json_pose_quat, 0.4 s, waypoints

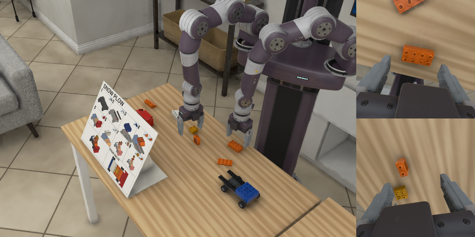R 332 -318 83, 1 1 -100, 84 -55 0, 88. L 260 -117 57, 0 1 -100, -31 -95 -1, 88. Base. Camera 1451 225 1159, -68 -37 -63, -49 87 1
{"right": {"position": [0.332, -0.318, 0.083], "rotation": [0.001, -0.879, -0.477, -0.004], "gripper": 0.088}, "left": {"position": [0.260, -0.117, 0.057], "rotation": [0.003, -0.988, 0.157, 0.003], "gripper": 0.088}, "base": [0.000, 0.000, 0.000]}

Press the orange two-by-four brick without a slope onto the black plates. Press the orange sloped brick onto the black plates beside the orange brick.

{"right": {"position": [0.282, -0.428, 0.078], "rotation": [-0.002, -0.983, -0.185, 0.000]}, "left": {"position": [0.260, -0.118, 0.055], "rotation": [0.000, -0.988, 0.156, 0.002]}}
